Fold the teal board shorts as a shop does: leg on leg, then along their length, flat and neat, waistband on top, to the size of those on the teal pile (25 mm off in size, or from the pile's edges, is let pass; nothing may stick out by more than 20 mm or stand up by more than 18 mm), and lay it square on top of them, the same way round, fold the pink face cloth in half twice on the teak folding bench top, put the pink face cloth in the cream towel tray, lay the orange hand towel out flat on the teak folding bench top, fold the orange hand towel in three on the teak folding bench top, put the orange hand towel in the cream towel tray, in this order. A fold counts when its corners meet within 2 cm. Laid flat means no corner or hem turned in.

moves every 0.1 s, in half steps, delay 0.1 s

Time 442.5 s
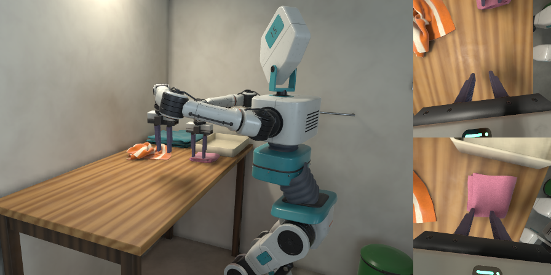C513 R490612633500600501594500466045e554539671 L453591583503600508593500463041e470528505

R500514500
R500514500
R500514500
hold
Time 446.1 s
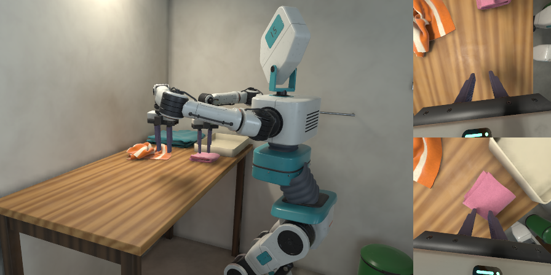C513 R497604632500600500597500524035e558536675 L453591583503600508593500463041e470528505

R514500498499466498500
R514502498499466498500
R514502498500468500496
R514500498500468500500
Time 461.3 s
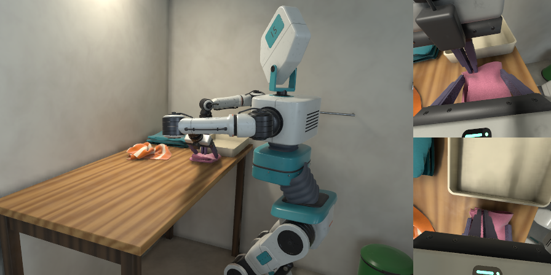C513 R497614657499600500592501462006e568540683 L500613649529571565591500460108e468551532

R507504497
R509504496500498500521
R510504498
R510504498501500497507
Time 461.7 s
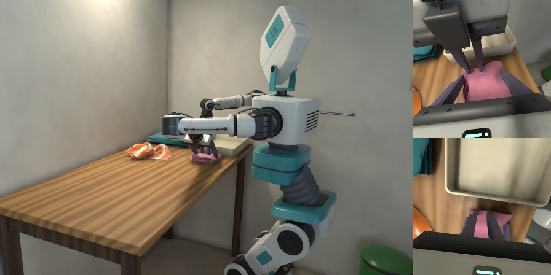C513 R498614656499600500593501462026e569540684 L500613649529571565591500460108e468551532

R510504498
R509504496499500498508
R510504498
R511504495500500500508
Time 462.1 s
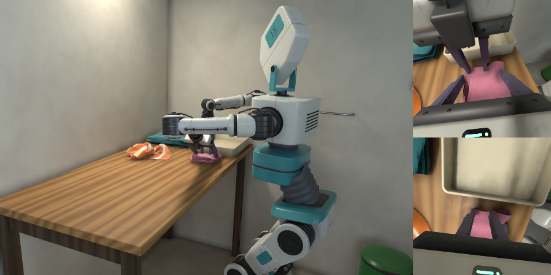C513 R500614656499600500593501462040e569540684 L500613649529571565591500459108e468551532

R511504495
R510502498499500498507
R510502498
R510502498502500499508
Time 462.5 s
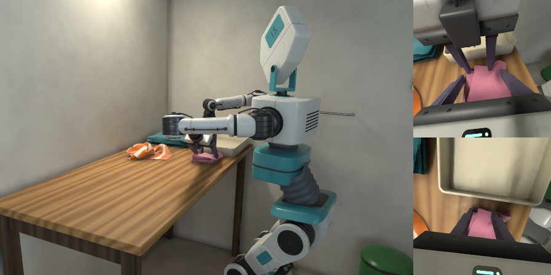C513 R502614655499600499592500462054e571540685 L501613649529571565591500459108e468551532

R510502498
R509504496499498498507
R511504495
R511504495499500498508
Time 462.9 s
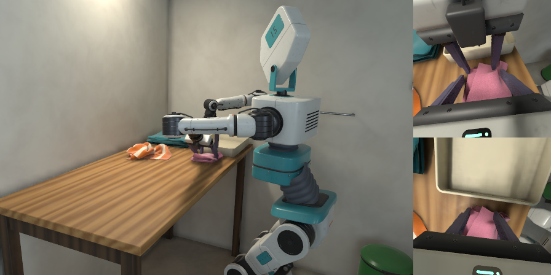C513 R503614654499600500593501462068e571540686 L501613649529571565591499459108e468551532

R512502497
R511502495499500498508
R513504494
R513504494500500500508
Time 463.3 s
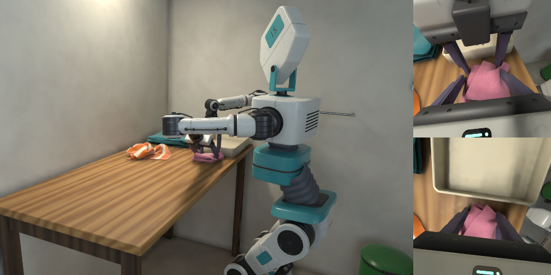C513 R505614654499600500592501462082e572540686 L501613648530571564591499459108e468552532

R511504495
R509504496
hold
R505504496
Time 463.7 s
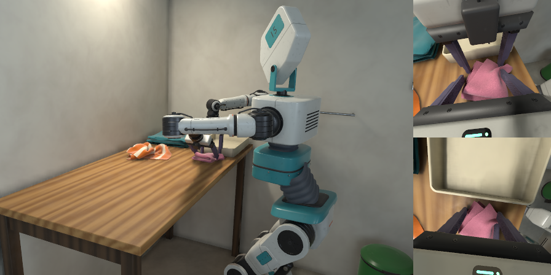C513 R506614654499600500592501462089e574540687 L501613648530571564591499459109e468552532

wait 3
R503508497
R503512497
R504512498
R505512498
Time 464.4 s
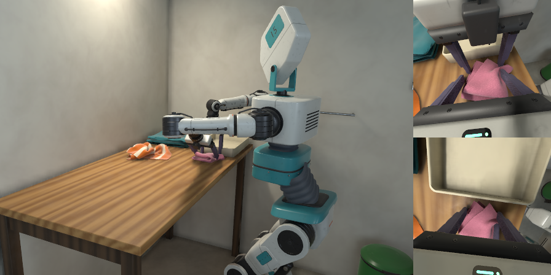C513 R506614653499600500592501462089e574540687 L501613648530571564591499459108e468552532

R505514496
R503514497
R503516497
hold
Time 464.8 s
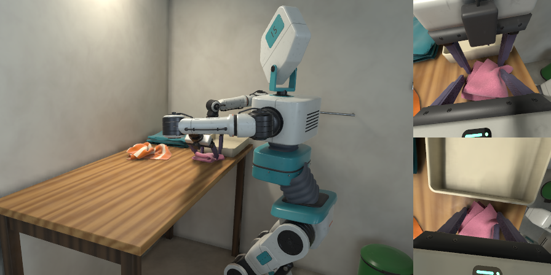C513 R506615653499600500592500462089e573540687 L501613648529571564591499459108e468552532

hold
R505516498
hold
R503518497
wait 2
